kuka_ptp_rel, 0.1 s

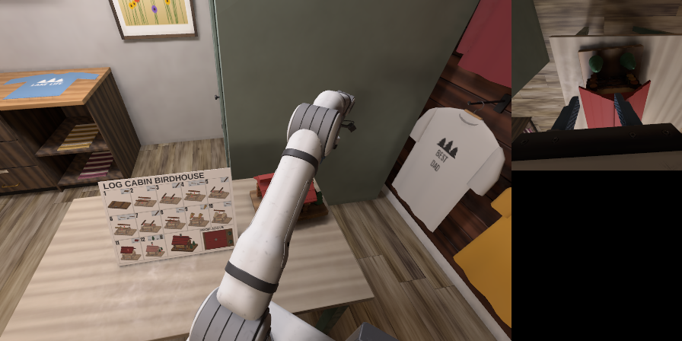R joints 87 55 56 11 79 45, 135 -670 210, 17 17 -97, -70 71 0, 55. Torso joints 615. Base. Head -59 42. Camera -34 78 793, 38 -64 -67, -86 -51 0

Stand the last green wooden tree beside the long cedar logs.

PTP_REL {A1 0.01, A2 -0.59, A3 -1.51, A4 -0.05, A5 2.08, A6 0.38}
